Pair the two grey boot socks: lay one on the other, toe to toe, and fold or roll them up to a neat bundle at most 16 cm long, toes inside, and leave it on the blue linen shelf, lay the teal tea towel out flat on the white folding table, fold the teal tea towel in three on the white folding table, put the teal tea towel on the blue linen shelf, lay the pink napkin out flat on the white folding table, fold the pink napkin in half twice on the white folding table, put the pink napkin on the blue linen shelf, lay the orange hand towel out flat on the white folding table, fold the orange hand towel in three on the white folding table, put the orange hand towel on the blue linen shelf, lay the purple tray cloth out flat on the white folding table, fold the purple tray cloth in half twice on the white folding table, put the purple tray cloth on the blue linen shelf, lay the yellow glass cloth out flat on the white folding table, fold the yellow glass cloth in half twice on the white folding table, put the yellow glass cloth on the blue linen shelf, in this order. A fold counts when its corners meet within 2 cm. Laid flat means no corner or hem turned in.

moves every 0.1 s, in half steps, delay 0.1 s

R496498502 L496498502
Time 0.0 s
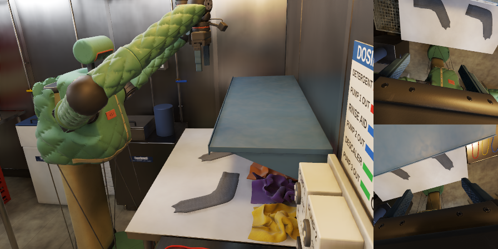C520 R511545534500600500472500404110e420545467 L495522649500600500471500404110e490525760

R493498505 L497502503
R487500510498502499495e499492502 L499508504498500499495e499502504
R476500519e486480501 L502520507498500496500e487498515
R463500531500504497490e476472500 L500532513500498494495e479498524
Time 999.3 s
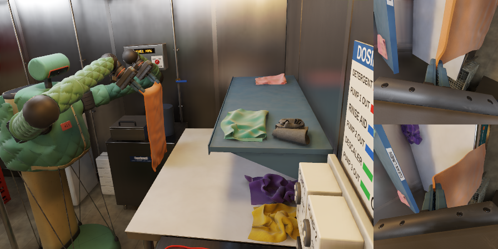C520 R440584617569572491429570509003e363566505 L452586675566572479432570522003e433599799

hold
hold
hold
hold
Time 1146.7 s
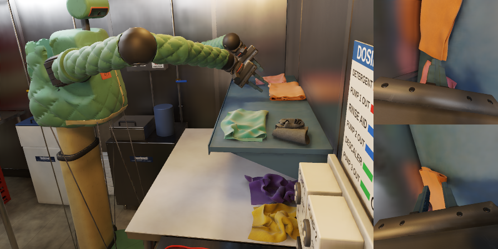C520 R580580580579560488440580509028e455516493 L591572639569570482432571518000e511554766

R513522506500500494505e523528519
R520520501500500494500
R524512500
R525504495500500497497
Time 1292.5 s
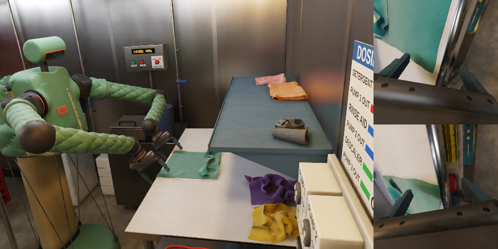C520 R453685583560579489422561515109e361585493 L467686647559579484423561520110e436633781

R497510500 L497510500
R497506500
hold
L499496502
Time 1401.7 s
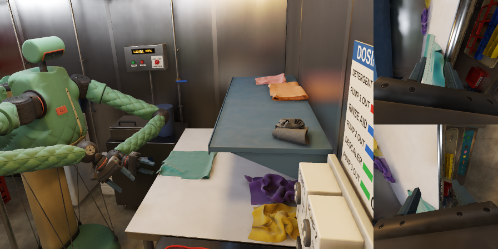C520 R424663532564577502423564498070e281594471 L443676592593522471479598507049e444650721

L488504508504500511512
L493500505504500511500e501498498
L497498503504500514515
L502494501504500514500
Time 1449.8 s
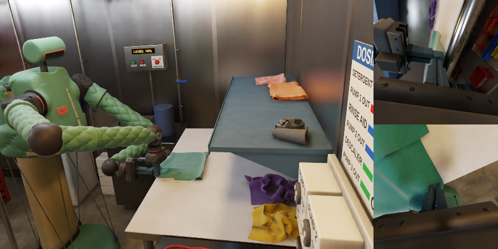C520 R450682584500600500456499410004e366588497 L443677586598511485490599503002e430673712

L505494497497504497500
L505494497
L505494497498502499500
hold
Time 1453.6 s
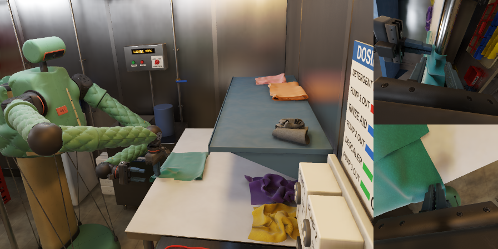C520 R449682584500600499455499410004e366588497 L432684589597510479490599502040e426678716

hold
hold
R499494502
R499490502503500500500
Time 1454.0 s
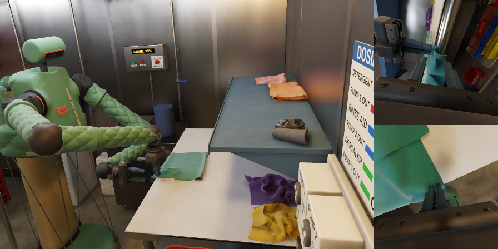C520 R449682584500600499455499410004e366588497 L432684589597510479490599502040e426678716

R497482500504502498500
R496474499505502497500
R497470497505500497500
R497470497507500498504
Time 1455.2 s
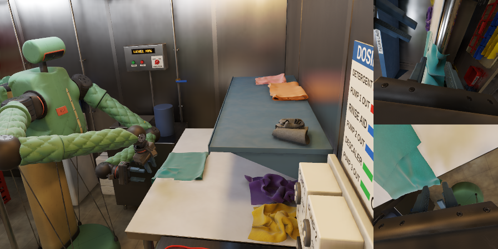C520 R445668575521593531450537422030e339591481 L432684588597510479490599502040e426678716

R478494473523510485500
R475500476521510484510
R471502475519510484500
R470500474519510484511
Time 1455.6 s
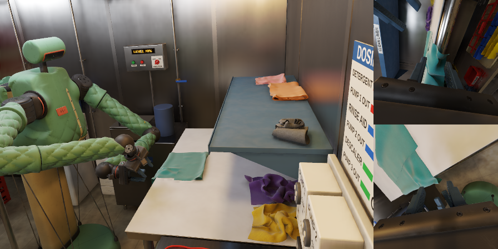C520 R440667568533583544450556434049e321596475 L432684589597510479490599502040e427678716

R468498476519508484500
R466502479517508486507
R467502480515508489500
R472500484512506489503
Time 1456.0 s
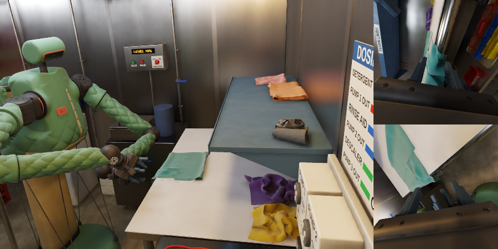C520 R433668563545573552452569445067e304599472 L432684588597510479490599502040e427678716

R479498487508506491500
R487498494505504494500
hold
hold
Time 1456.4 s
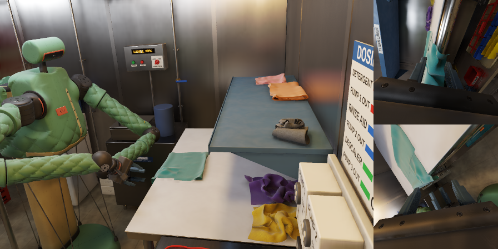C520 R430668560551567554454574451070e294601471 L432684589597510479490599502040e427678716

R499496504
Re510496501
hold
hold
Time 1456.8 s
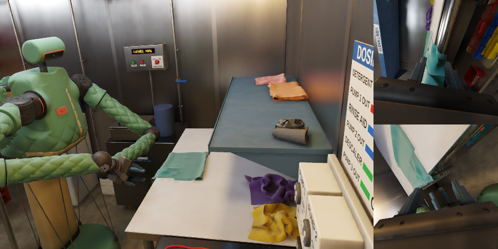C520 R430668560551567554454574451070e294600471 L432683588597510479490599502040e426678716

L497500503500502497500e493508502
L497502503498502493500e486514507
L496508505498504487500
L495510506494506482505
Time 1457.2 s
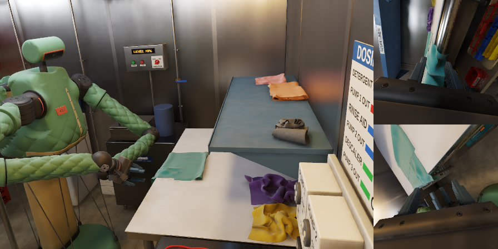C520 R430668560551567554454574451070e294600471 L432684589597507478494600501040e425679717

L496512507493506478500
L496516507492508475503
L494516508494508474500
L494516508492508472500
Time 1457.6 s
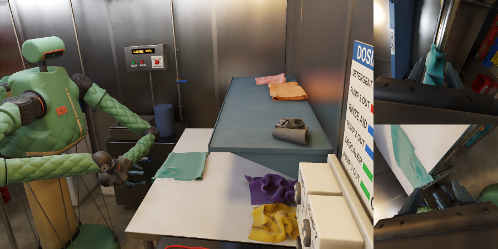C520 R430668560551567554454574451070e294600471 L431688590596489473511599496043e425679720

L495514506491508474500e507494498
L496512505492508475503
L499508504494506476500
L500506503493506478500
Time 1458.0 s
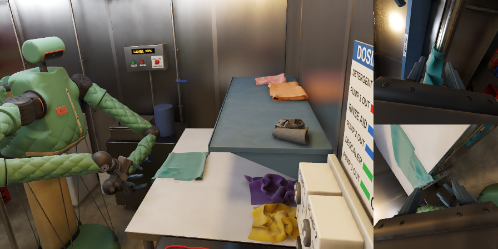C520 R430668560551567554454574451070e294600471 L430692590590469469529595490046e426678721

L504506501491506477500
L506508500491506477500e495506493
L507506501491506479500
L507506501491506479503
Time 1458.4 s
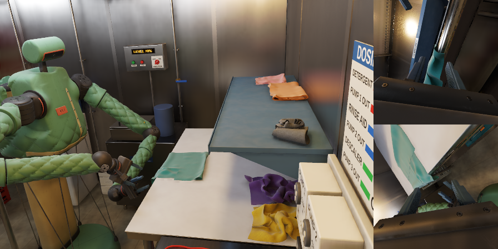C520 R430668560551567554454574451070e294600471 L431694590582452468544588482046e426678720

L508502499491506479500
L508502497491506479500e491508489
L508500497491504482500
L507500498493504484500
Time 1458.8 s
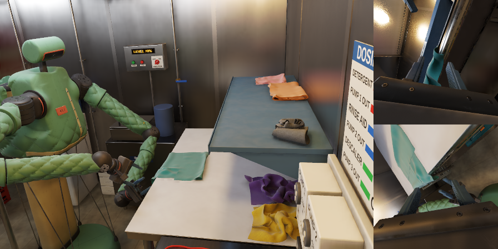C520 R430668560551567554454574451070e294600471 L434695589572438468556579475049e426678719

L507498498493504484500e496506486
L510496498492504485505e491512489
L513496498493504486500e489514488
L515494495493504486500e488512487
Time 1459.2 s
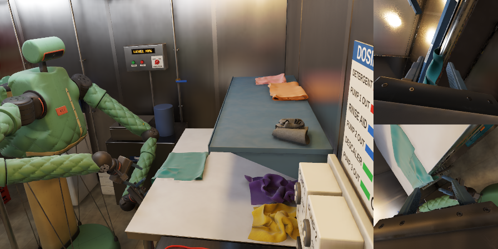C520 R430668560551567554454574451070e294600471 L436695588563429469564570469054e425680717

L514494496493502486497e488512487
L513492498495502488500e490510487
L513492498495502490500
L507492498495500493500
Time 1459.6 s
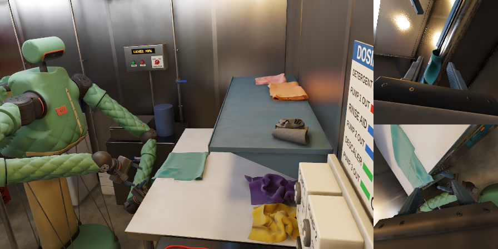C520 R430668560551567554454574451070e294600471 L439694587556422471570562465051e423682716

L503490500497500495500
L500486503498500496500
L500484503
L499482502498500496500
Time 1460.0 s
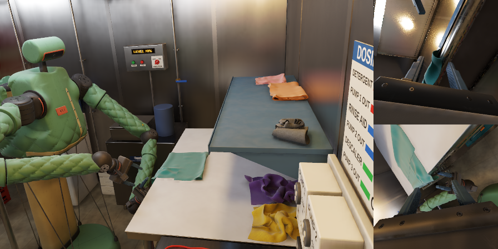C520 R430668560551567554454574451070e294600471 L440692587553419473572559464051e423681715

L499482502498500496503
L499484504498500499494
L499486504
L500488503500500500485
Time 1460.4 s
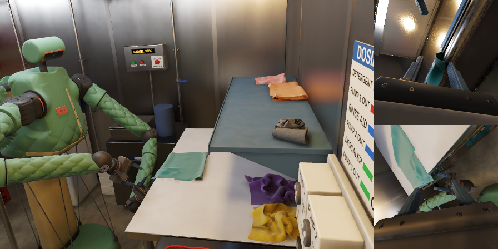C520 R430668560551567554454574451070e294600471 L440689587551418474573558463054e424680715

L500490500
L500490500500500500496
L499490502
hold
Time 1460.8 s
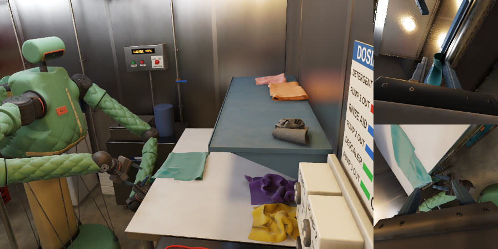C520 R430668560551567554454574451070e294600471 L440688587551418474573558463035e425680715

hold
L499496502
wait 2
L499494502500500500494
L499492502500500500485
L499490502
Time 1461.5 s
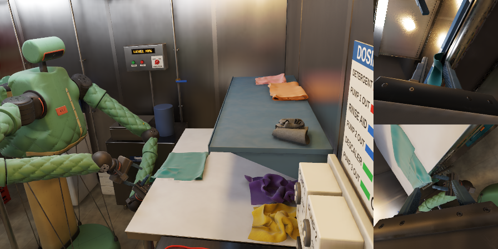C520 R430668560551567554454574451070e294600471 L440687587552418474573558463035e425679716

L499490502500500500487
L500492503
L500496503498500499494
L502496501
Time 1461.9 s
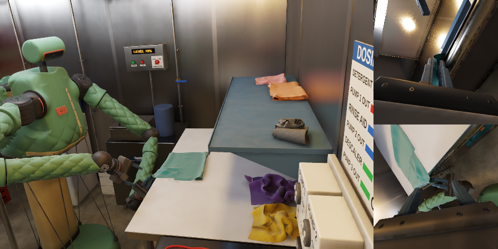C520 R430668560551567554454574451070e294600471 L441686586552419473573558463012e425679716

L502494501500500500504
hold
hold
L499496502500500500495
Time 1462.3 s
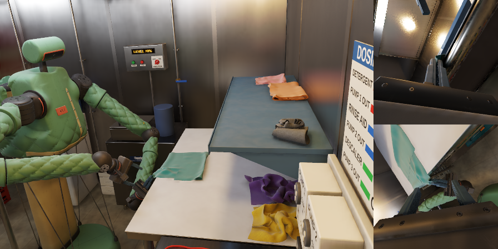C520 R430668560551567554454574451070e294600471 L441685586551418474573558463003e425679716

hold
hold
hold
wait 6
R505492507499498502505 L497496503500500503500
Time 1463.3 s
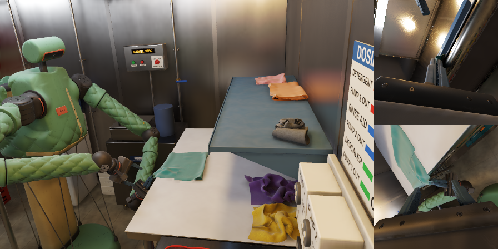C520 R430668560551567554454574451070e294600471 L441685586552418474573558463002e425679716

R512488510496496505506 L497496503502500507500
R521482515492496506500 L497494503505500512500
R531476519489494509511 L495494503510500516500e502498513
R540472524485490511500 L493494505510500519500
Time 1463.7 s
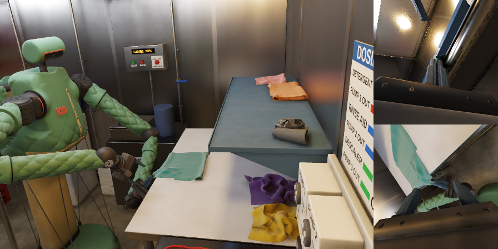C520 R433666562547571553453571447082e299599471 L441685586557423471569564465002e425679718

R546470529484488513505 L493492505510502522500
R549472529483490514500 L493492502512500523500
R549476529481490513505 L493494502512500523500
R548484530482488511500 L493494502512500520500
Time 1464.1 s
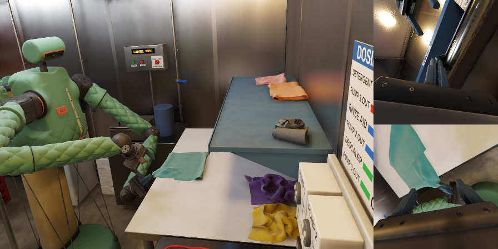C520 R444660567535581547452559435093e316596474 L440684587569436465557577471002e425679723

R545492533482490511505e597482531 L493492502509500518500e503496508
R546498539482490511500 L496492502507502516500
R547498543482488511504 L497492503508502515500
R549502544480488512500 L496494502508500515500
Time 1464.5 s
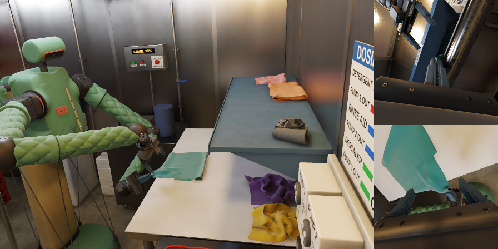C520 R454660574524589539453546425102e336591480 L439683587576448461546586476002e425679726

R551502548478488510505 L494492500508500515500
R549502550478488510500e607480562 L494494500508502515500e499500502
R548502552478486510503 L496494502508502515500
R547500553479486509500 L496494502508502515500
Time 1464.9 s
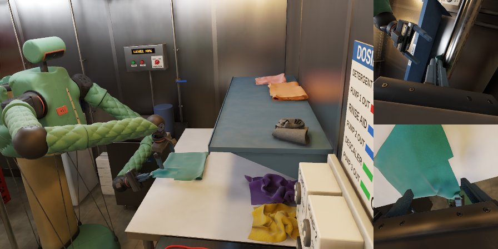C520 R465661585513596526458529414110e357587491 L438683586581460458535592481002e425679729

R545504552482488509500 L497494503507500516500
R545500546484490507500 L497494500507500516500
R540500539486490504500 L496494502510502516500
R535508535486488504500e562494560 L493494502511502518500
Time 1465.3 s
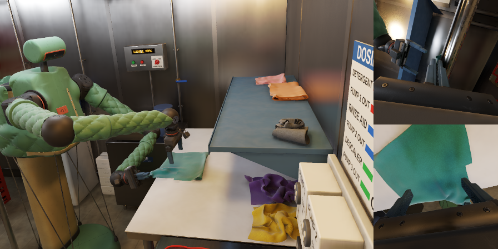C520 R476662595505599514464515408110e375584505 L438682586585473455524596487002e425679730

R530518533486488504500 L495494503510502519500e506492505
R530526533487488502500 L495492503510502522500
R528534532490490502500 L497492503512502523500
R524540531490490502500 L496496502513502522500
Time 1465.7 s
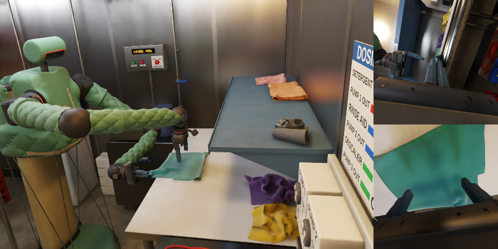C520 R483667601501600506473506404110e387581516 L437681587587489452509599495002e426678732

R522530527492492501500 L497494503510500519500
R516522519494494500500 L497496503508500515500e508490499
R509514511496496499500 L497496500505500510500
R502506507
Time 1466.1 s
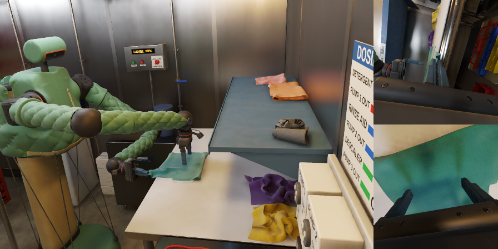C520 R487674606499600501478500403110e394585525 L437681587587504452496600502002e427677733

L497498500
R497496500500500500500
hold
R499498502
R499498502
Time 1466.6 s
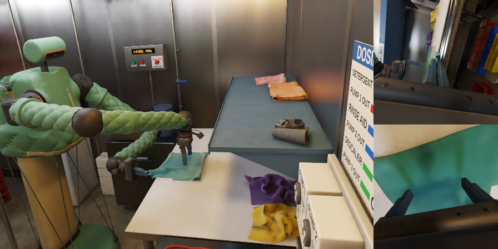C520 R487675607500600500478500402110e395585526 L437681587587505452495600502002e427677733

hold
R498498499
hold
hold
R499496502
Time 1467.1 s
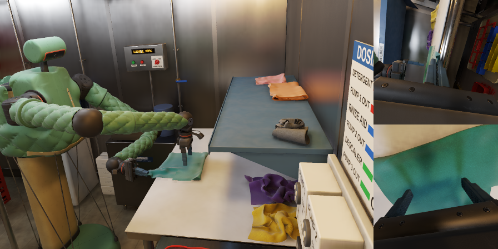C520 R488675606500600500478500402110e395585526 L437681587587505452495600502002e427677733

hold
R499498502
R497502503
R497506503
R499510502
R500514500
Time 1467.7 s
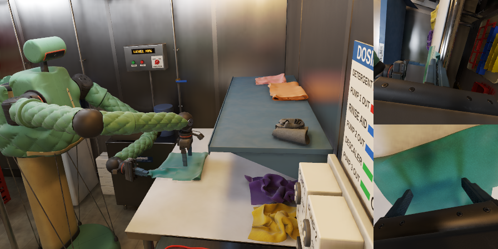C520 R488676607500600500478500402110e395586526 L437681587587505452495600502002e427677733

R500514500
R499510502
R497506503
R497504503
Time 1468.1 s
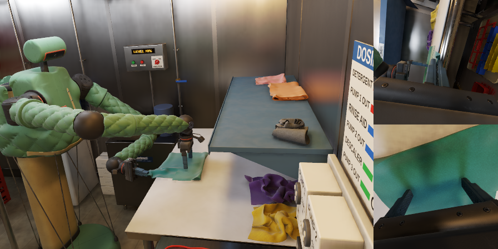C520 R488680607500600500478500402110e395588527 L437681587587505452495600502002e427677733

hold
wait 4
R497500500
R497502500
R499504502
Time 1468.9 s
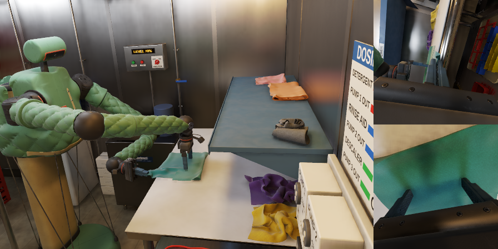C520 R488680607500600500478500402110e396588527 L437681587587505452495600502002e427677733

R499502502
R499504502
R499504502
R496504502
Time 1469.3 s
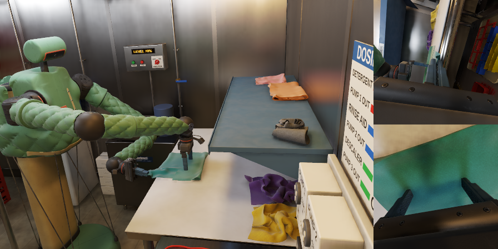C520 R488682607500600500478500402110e396589527 L437681587587505452495600502002e427677733

hold
hold
R499504502
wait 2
L499496502
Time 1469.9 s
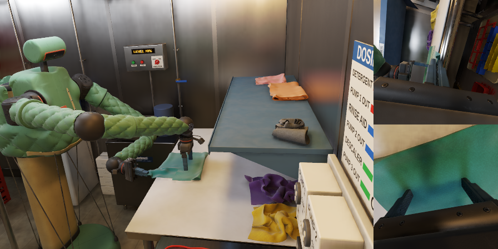C520 R488682607500600500478500402110e396589527 L437681587587505452495600502002e427677733

R500504500 L502496501
R503504500 L503496500502500501500
R504506498500502500500 L504494498
R507506498 L505494497502500501500
R507506498500502500500 L508494497
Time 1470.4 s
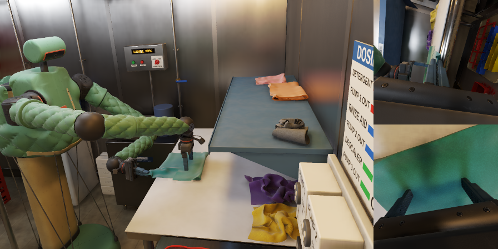C520 R489682606500600500478500402110e396590527 L437680587587506452495600502002e427676733

R510506498500502500500 L508496497500502503500
R510508498500502500500 L508496497502502504500
R510508498500502500500 L507496498
R510508495 L507494498502500501500
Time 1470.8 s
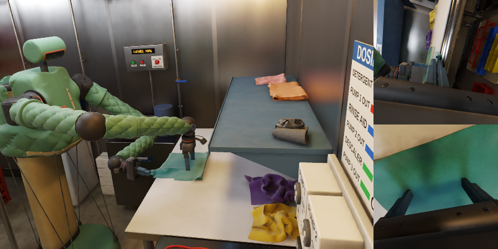C520 R491682606499600500477500403110e397590529 L440680586587508451493600503002e428675733

R510508495500502500500 L507496498
R511508496500504500500 L510496498502500501500
R511508496 L510498498
R510508495 L508498497500500503500
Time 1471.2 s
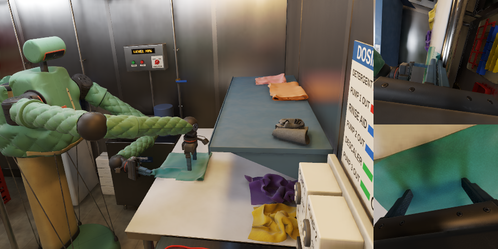C520 R493682605499600500475500403110e398591530 L442679585587509451493600504002e429674732

R510508495500502500500 L507496498500500503500
R511508496500504500500 L507494498502500501500
R513508498 L508496497502500501500e510488495
R513508498500502497500 L508496497
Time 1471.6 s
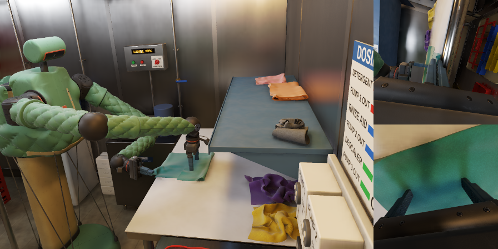C520 R496682604499600500473500404110e399591531 L444679585587510452491600505002e429674732

R511508496500502497500 L510496498502500504500
R508508497500502500500 L507498498
R508508497500502500500 L506498500
R508508497500502500500 L504500501
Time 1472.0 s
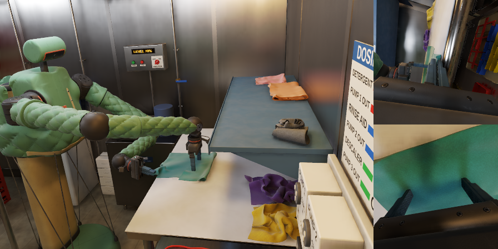C520 R499682604499600500472500404110e399592532 L446679584587512452489599506002e430672731

hold
R501508498 L502498501
L500498500
hold
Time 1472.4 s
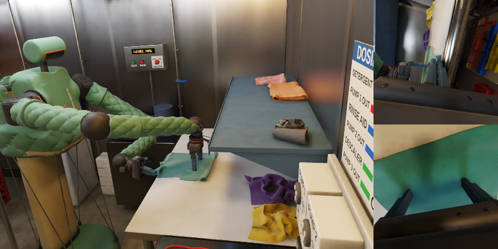C520 R500682604499600500471500404110e400592533 L447679584587512452489599506002e430672732

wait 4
L497498500
hold
hold
R498502499
R497494497
R494480498
